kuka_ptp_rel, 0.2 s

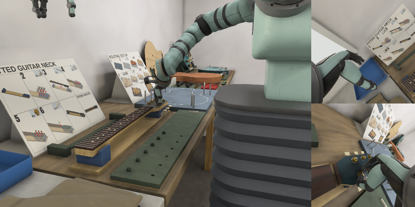R joints 67 53 -99 102 74 -100 170, 441 -288 48, 0 0 -100, 49 -87 0, 3, tips 13 27 91, 16 48 92, 6 38 53. L joints 77 76 -54 110 101 -94 82, 502 254 389, 0 0 -100, -100 0 0, 70, tips 12 2 105, 18 -80 105, 3 -81 105. Torso joints 385. Base. Camera 77 774 329, 32 -92 -24, -94 -33 0

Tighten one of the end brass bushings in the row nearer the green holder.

R: PTP_REL {A1 -10.34, A2 -1.16, A3 15.03, A4 -1.13, A5 1.63, A6 -12.36, A7 2.06}
R: GRIP(0.0)
L: PTP_REL {A1 0.17, A2 0.17, A3 0.08, A4 0.04, A5 0.26, A6 -0.12, A7 -0.02}
SET_torso({t1 -1.4})
